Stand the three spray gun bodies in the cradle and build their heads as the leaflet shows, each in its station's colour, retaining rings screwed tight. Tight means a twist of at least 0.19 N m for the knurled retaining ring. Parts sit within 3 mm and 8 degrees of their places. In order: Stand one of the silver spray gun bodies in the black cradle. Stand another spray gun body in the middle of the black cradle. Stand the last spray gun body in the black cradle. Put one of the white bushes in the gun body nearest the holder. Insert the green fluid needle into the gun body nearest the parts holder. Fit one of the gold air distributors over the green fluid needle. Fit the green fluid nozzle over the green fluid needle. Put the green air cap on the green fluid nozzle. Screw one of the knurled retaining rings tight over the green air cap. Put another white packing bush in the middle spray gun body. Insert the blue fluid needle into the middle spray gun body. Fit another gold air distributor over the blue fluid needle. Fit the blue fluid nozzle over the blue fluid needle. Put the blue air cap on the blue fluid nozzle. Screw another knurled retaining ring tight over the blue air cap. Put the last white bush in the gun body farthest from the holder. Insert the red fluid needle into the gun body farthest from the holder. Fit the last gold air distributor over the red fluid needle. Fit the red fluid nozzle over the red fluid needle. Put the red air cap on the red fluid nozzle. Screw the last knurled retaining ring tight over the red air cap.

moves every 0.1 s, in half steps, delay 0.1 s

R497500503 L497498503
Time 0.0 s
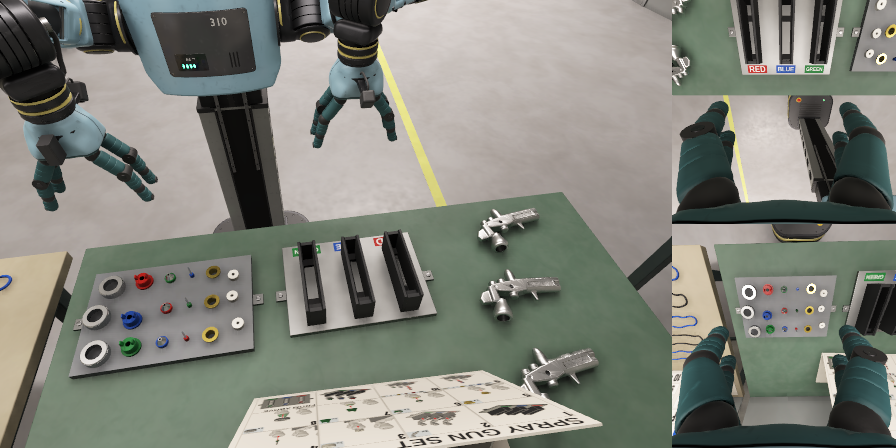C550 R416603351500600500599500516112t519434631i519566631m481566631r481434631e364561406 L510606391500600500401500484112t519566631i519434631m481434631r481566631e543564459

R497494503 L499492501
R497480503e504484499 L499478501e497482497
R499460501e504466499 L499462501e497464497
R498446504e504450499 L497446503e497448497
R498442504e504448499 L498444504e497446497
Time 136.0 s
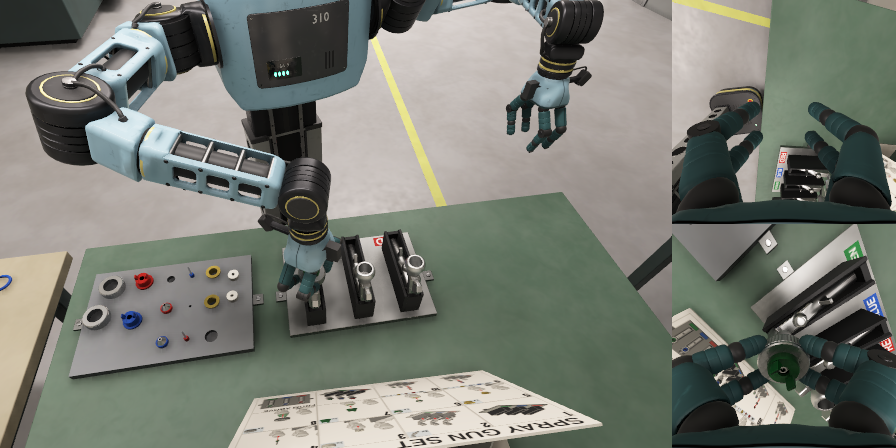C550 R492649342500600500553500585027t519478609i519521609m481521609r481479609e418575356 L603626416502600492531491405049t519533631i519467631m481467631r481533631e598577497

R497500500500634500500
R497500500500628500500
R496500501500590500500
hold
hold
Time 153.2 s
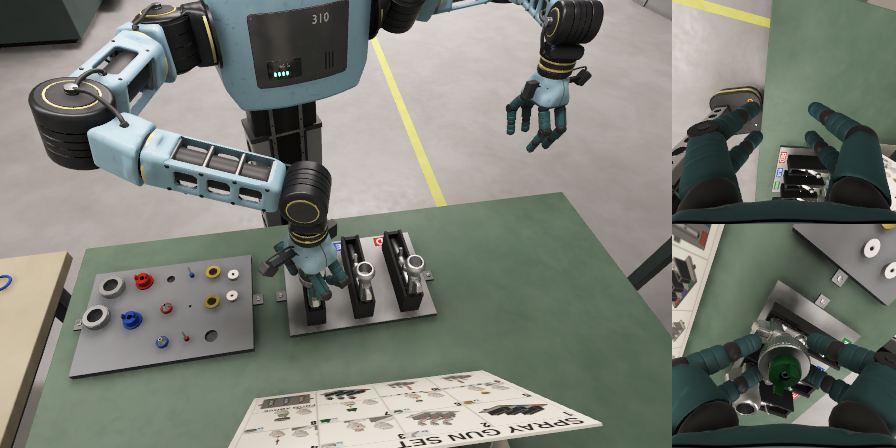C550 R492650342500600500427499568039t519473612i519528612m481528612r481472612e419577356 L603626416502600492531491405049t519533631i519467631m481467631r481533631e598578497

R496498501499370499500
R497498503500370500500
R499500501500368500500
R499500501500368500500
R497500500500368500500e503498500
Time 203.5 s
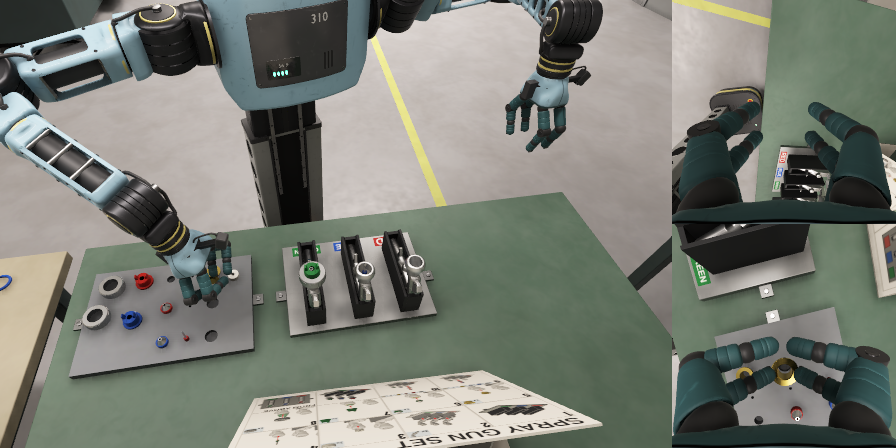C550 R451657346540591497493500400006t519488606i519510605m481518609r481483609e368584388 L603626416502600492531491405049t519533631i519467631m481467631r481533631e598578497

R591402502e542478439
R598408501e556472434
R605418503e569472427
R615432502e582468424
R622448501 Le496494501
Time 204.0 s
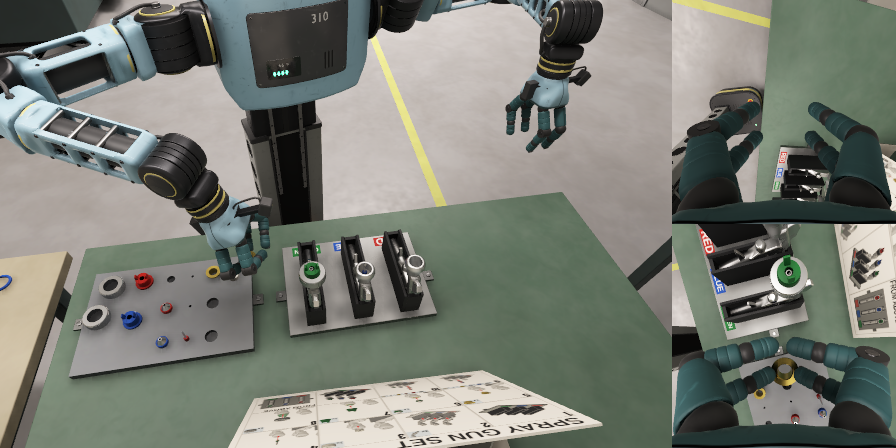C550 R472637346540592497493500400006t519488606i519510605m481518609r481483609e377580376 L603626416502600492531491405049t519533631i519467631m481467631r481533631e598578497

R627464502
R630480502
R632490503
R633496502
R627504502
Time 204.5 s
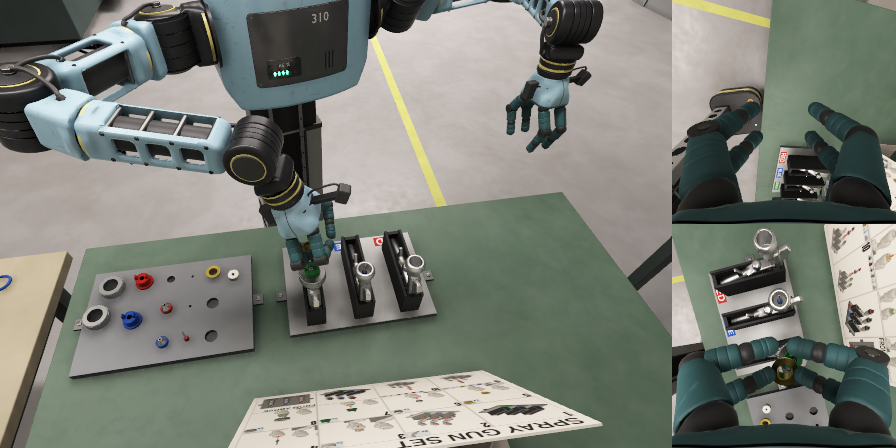C550 R501631346539592498493501400006t519488606i519510605m481518609r481483609e401574360 L603626416502600492531491405049t519533631i519467631m481467631r481533631e598577497

R616514501
R588524502
R552530502
R520528501
hold
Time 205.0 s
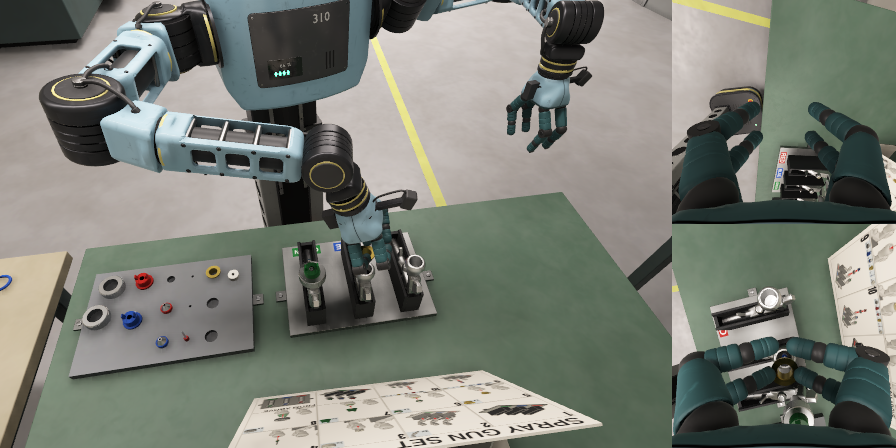C550 R522635346539592498493501400006t519488606i519510605m481518609r481483609e423575355 L603626416502600492531491405049t519533631i519467631m481467631r481533631e598577497

hold
hold
hold
hold
hold
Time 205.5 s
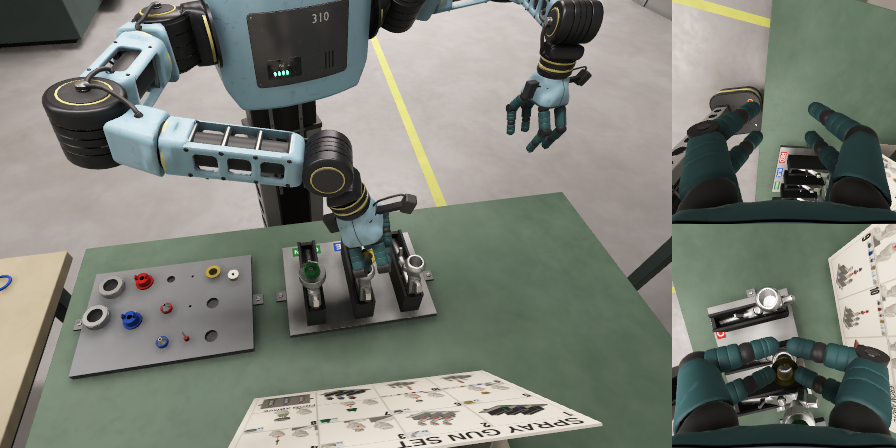C550 R522637346540592497493500400006t519488606i519510605m481518609r481483609e424576355 L603626416502600492531491405049t519533631i519467631m481467631r481533631e598577497

hold
hold
hold
hold
R496498501
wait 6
R497508503
R496518504e503502500
R496530504
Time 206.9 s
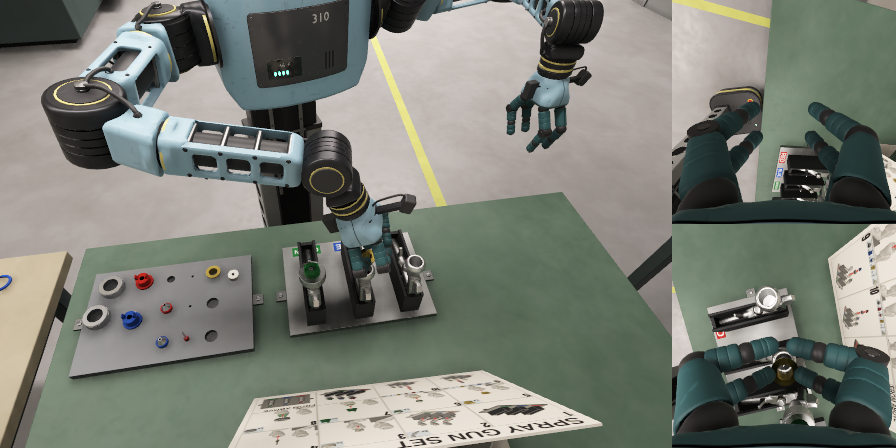C550 R521637346540591497493500400006t519488606i519510605m481518609r481483609e423576355 L603626416502600492531491405049t519533631i519467631m481467631r481533631e598577497

R497536503
R496534501
R497528500
R497522500
R497518503
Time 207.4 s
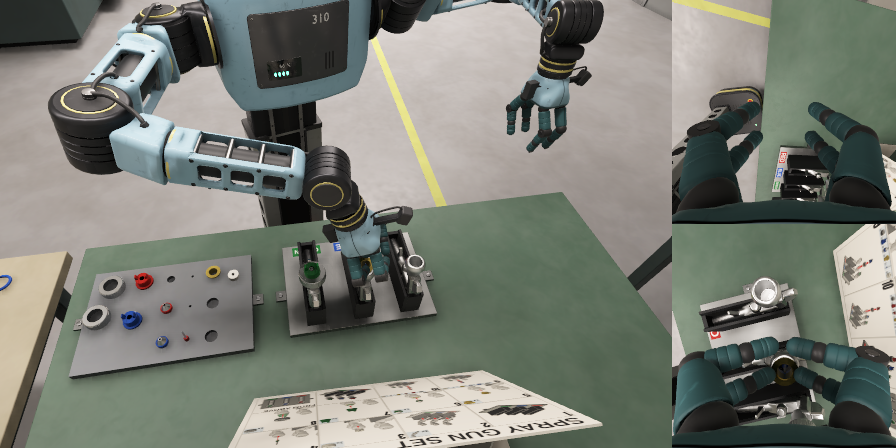C550 R521644346540591497493500400006t519488606i519510605m481518609r481483609e424579355 L603626416502600492531491405049t519533631i519467631m481467631r481533631e598577497

hold
hold
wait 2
Rt500497502i500504502m500495497r500505497
Rt500490504i500511505m500503500r500497500
Rt500486504i500515505m500508501r500491501
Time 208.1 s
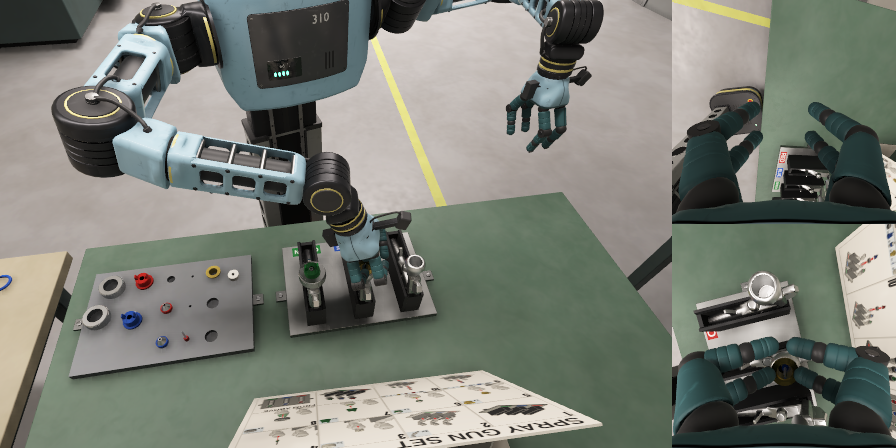C550 R521646346540592497493500400007t519488606i519510605m481518609r481483609e424580355 L603626416502600492531491405049t519533631i519467631m481467631r481533631e598577497

Rt500489503i500513504m500509501r500489501
Rr500492501
Rm500503501
hold
R497496500
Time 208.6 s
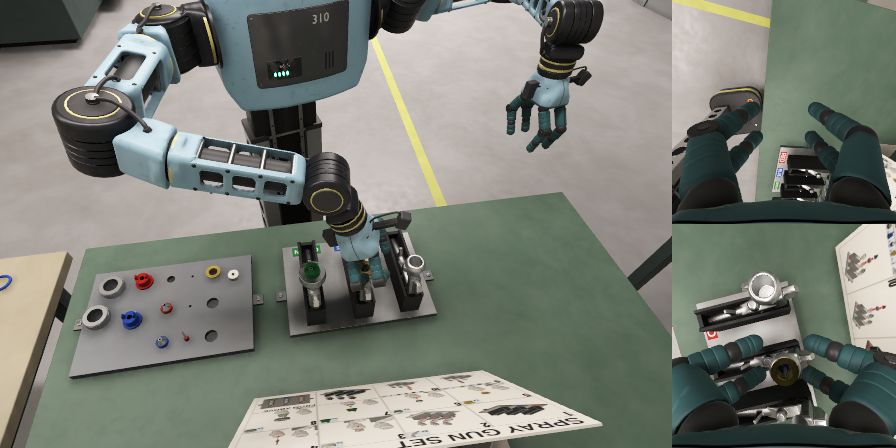C550 R521646346540591497493500400036t519474611i519526610m481526610r481474610e424580355 L603626416502600492531491405049t519533631i519467631m481467631r481533631e598577497

R497486500
R494472500
R479452497500504500500
R457440490501512501500
R420450480501522504500
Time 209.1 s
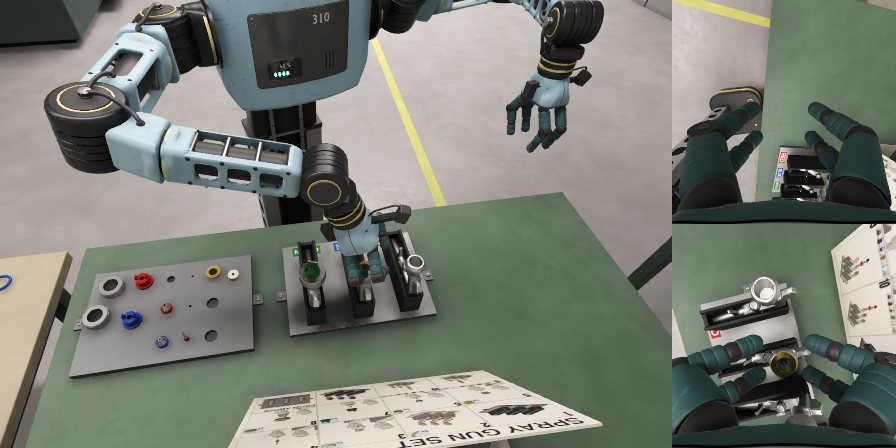C550 R520641345540591497492500400036t519474611i519526610m481526611r481474610e423578355 L603626416502600492531491405049t519533631i519467631m481467631r481533631e598577497

R391474471503530506500
R372492467502534509500e402488523
R366500467502536509500e401492530
R366504467502536509500e403498536
R367508466505536509500e406502541
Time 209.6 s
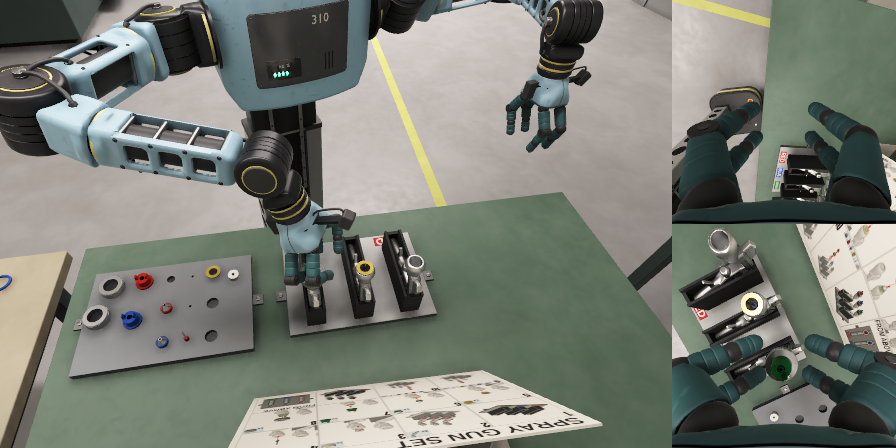C550 R496636339535593489469500405036t519474611i519526610m481526611r481474610e404574359 L603626416502600492531491405049t519533631i519467631m481467631r481533631e598578497

R366518467505536509500
R369524467505538509500
R370536469505538509500
R373544469505538509500
R374554470505536509500
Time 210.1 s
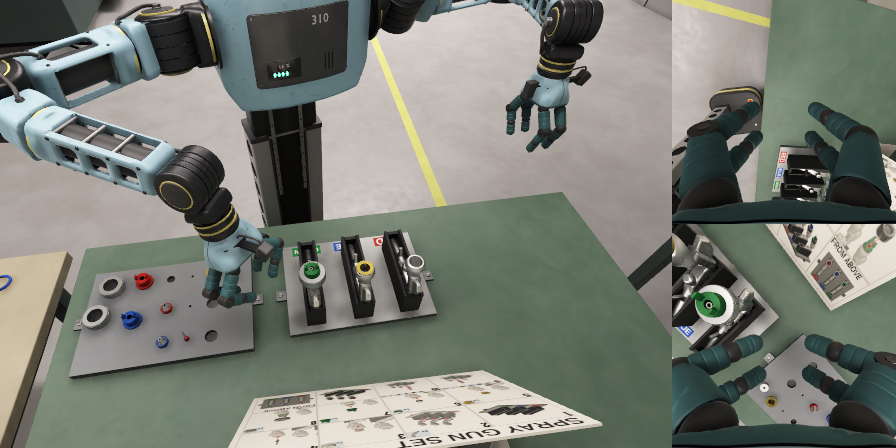C550 R468641331527595484445501417036t519474611i519526610m481526611r481474610e385577369 L603626416502600492531491405049t519533631i519467631m481467631r481533631e598578497

R378560472505536509500
R380564473505536509500
R381566472504536507500
R383568473505536506500
R385568474505536506500
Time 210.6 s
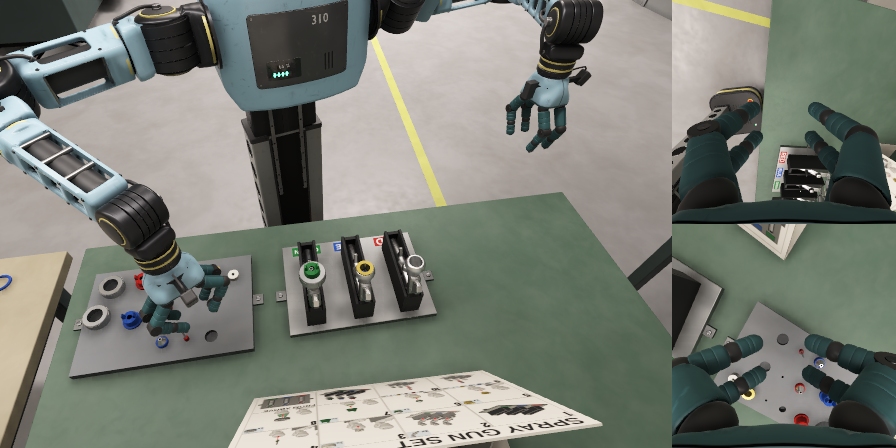C550 R441654325517597482424501435036t519474611i519526610m481526611r481474610e374582379 L603626416502600492531491405049t519533631i519467631m481467631r481533631e598578497

R401572476504532504500
R419576481503524506500
R450568489501516504500
R473550494e506500489
R492528500
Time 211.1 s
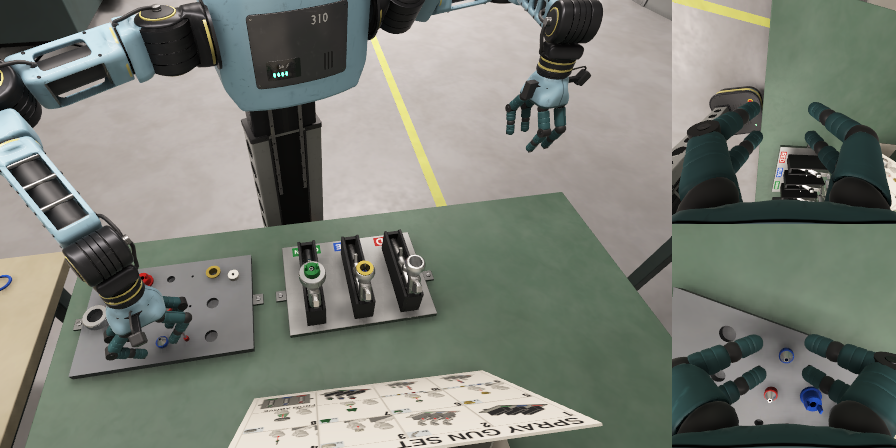C550 R423670320511598483413501451036t519474611i519526610m481526611r481474610e371585383 L603626416502600492531491405049t519533631i519467631m481467631r481533631e598578497

hold
hold
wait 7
R501498501
hold
hold
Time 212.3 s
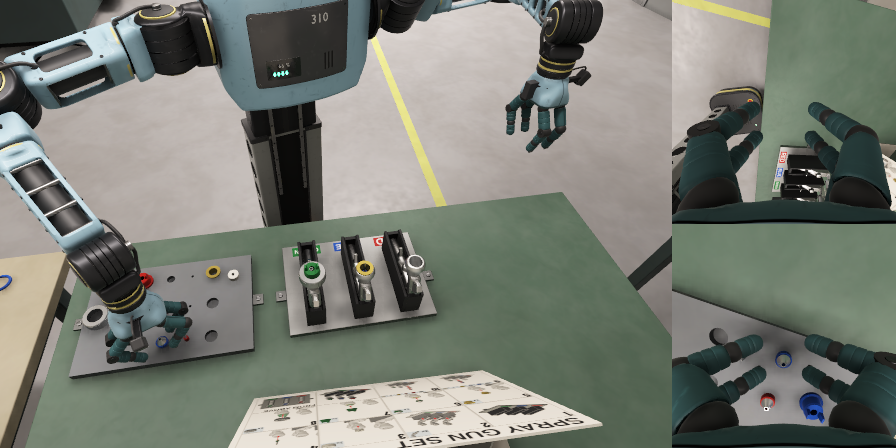C550 R423672320510598482413500451036t519474611i519526610m481526611r481474610e372584381 L603626416502600492531491405049t519533631i519467631m481467631r481533631e598578497

R500500503
hold
Rt500503499i500497499m500497499r500504499
R499506501
R499512501i500497499
R497522503t500503499i500497499m500498499r500505499
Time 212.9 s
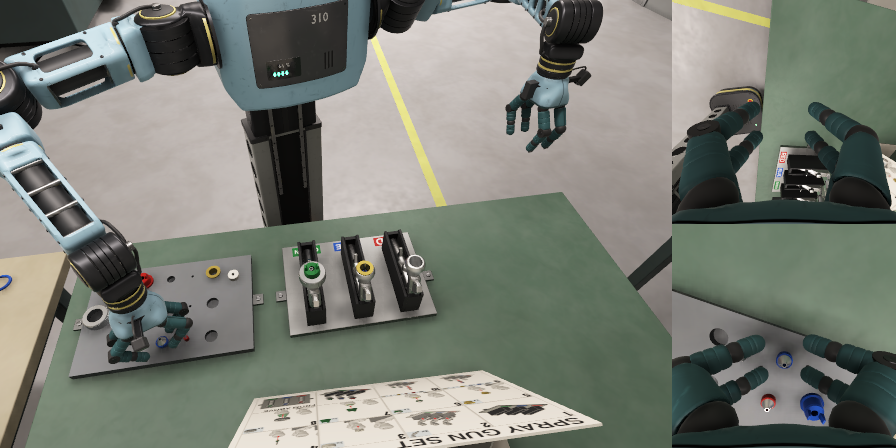C550 R423673320510598482413500451032t519476610i519524610m481524610r481477610e372585381 L603626416502600492531491405049t519533631i519467631m481467631r481533631e598578497

R497528503t500501499i500499499r500501499
R497528503t500505497i500492496m500492496r500507496
R499522501t500503500i500497500m500496500r500502500
R500512503t500505497i500492496m500492495r500508496
R500506503t500499501i500501501m500500501r500499501
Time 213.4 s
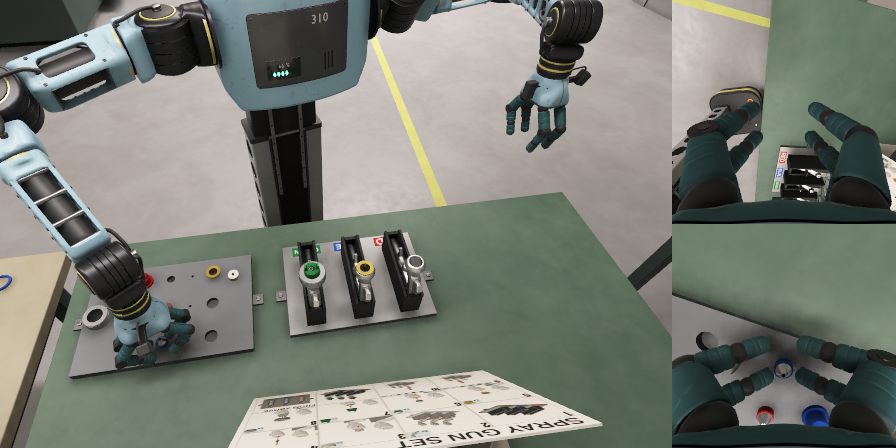C550 R423678320510598482413500451022t519481608i519519608m481519608r481482608e374586380 L603626416502600492531491405049t519533631i519467631m481467631r481533631e598578497

Rt500499501
Rt500499502i500503502r500497502
hold
Rr500499501
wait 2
Rt500505500i500496500m500495500r500505500
hold
Rt500505500i500496500r500505500
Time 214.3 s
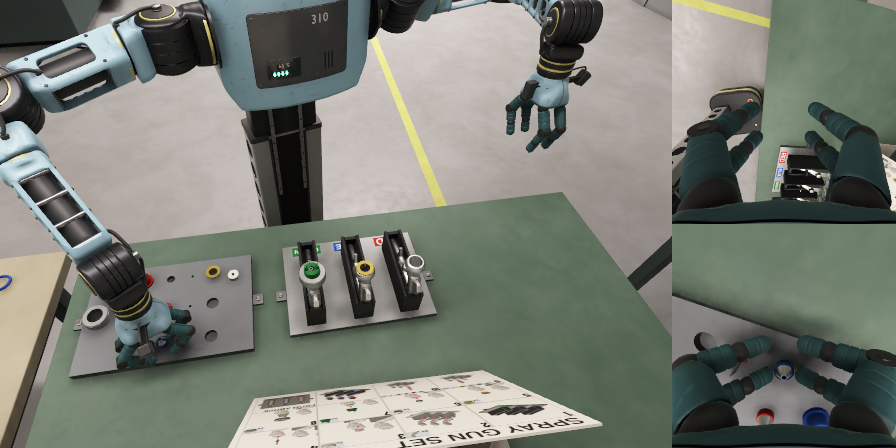C550 R423679320510598482413500451021t519482609i519519609m481518609r481482609e374586379 L603626416502600492531491405049t519533631i519467631m481467631r481533631e598578497

Rt500505500i500496500m500495500r500505500
Ri500496500
Rt500501500i500498500m500500501r500501500
Rt500501498i500497498m500496497r500504497
Ri500498498
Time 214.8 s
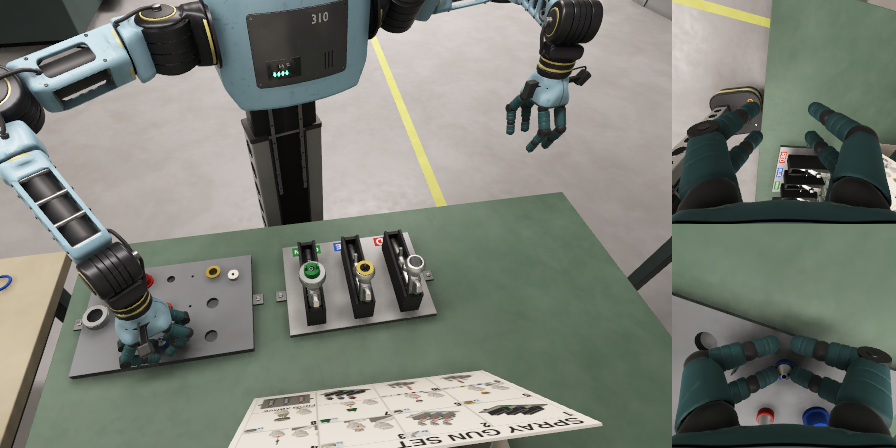C550 R423679320510598482413500451007t519489608i519512608m481514609r481486609e374586379 L603626416502600492531491405049t519533631i519467631m481467631r481533631e598578497

R499500501
Rr500505497
R499498501t500501499i500499499m500495496
R499496501i500498499m500494496r500506496
Ri500498499r500507496
R499494501t500501499i500498498m500493495r500507495
R500490503t500502500i500498499m500492495r500508495
R500480503t500502499i500498498m500492494r500509494
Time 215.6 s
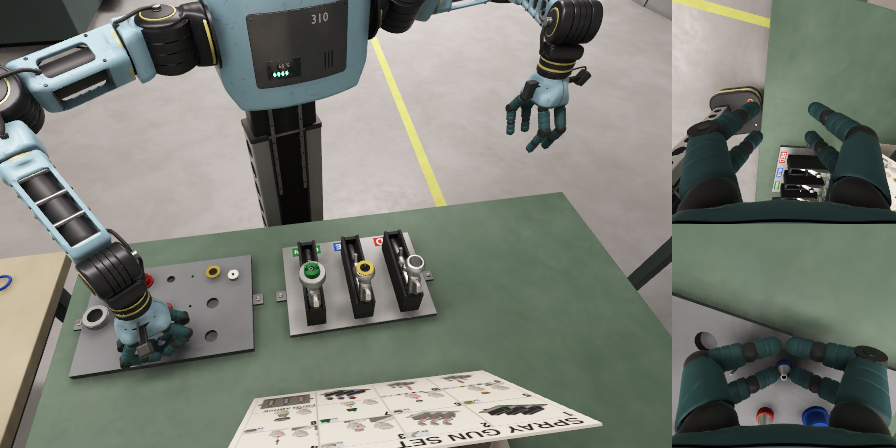C550 R423679320510598482413500451003t519491606i519509606m481513609r481487609e374586380 L603626416502600492531491405049t519533631i519467631m481467631r481533631e598578497

R501462501i500498499m500491494
R501438501t500501499i500498499r500510493
R518418505500496500500t500501499i500498499m500490493
R546410513500490500500i500498499m500489492r500511492
R574412520500482500500t500502499i500498499
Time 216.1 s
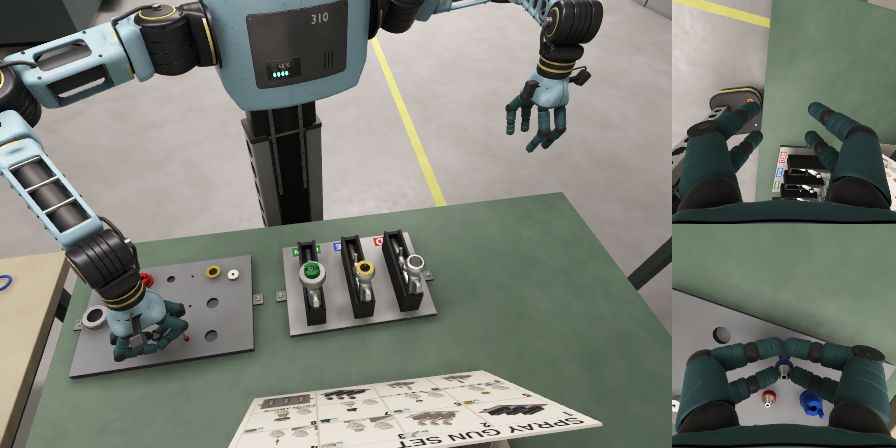C550 R424669320510598482413500451000t519493605i519507604m481513609r481487609e371584383 L603626416502600492531491405049t519533631i519467631m481467631r481533631e598578497

R594420524500478500500
R603426526501476501500t500500501i500500501m500491494r500509494
R608428527503476500500t500496504i500504505m500497500r500503500e539476457
R606430529501474499500e545470454
R606430529501474499500m500496500r500504500
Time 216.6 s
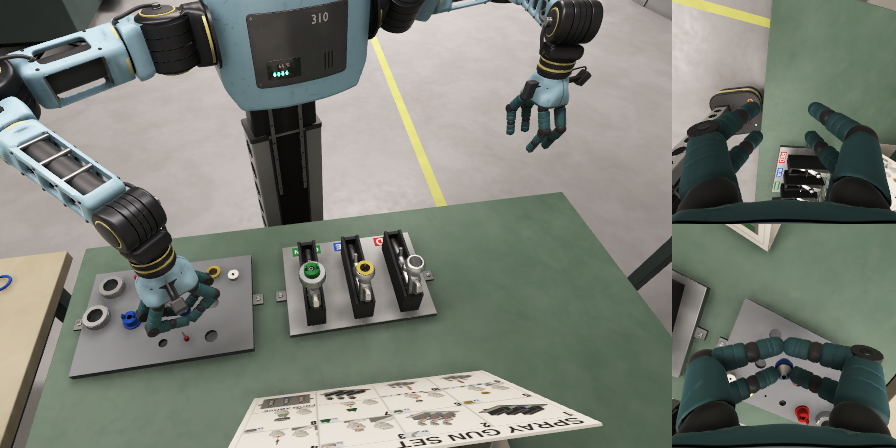C550 R443652325512598484421499438000t519492607i519507605m481513609r481487609e375581378 L603626416502600492531491405049t519533631i519467631m481467631r481533631e598577497

R606434529500474500500r500505499
R609436529500476500500m500495498r500505498
R612446529501474499500r500505497
R616454531501474499500m500494496r500506496
R618464534500474497500m500493496
